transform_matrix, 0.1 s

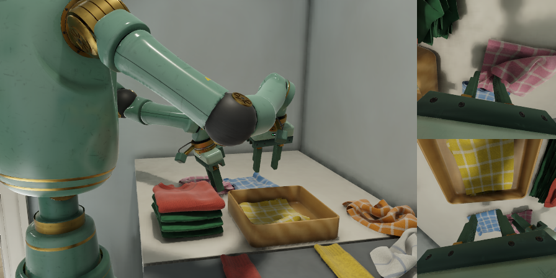R 460 -294 916, 12 23 -97, -96 29 -5, 43. L 409 -151 829, 30 -7 -95, 23 97 0, 30. Base. Camera -233 -977 1222, 58 78 -24, 81 -59 1
right matrix: -0.265 -0.957 0.116 0.460 -0.931 0.285 0.229 -0.294 -0.252 -0.047 -0.967 0.916; gripper: 0.043
left matrix: -0.925 0.232 0.300 0.409 0.221 0.973 -0.069 -0.151 -0.308 0.003 -0.951 0.829; gripper: 0.030
base: 0.000 0.000 0.000

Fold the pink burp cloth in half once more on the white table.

left matrix: -0.928 0.232 0.293 0.406 0.216 0.973 -0.086 -0.159 -0.305 -0.016 -0.952 0.829
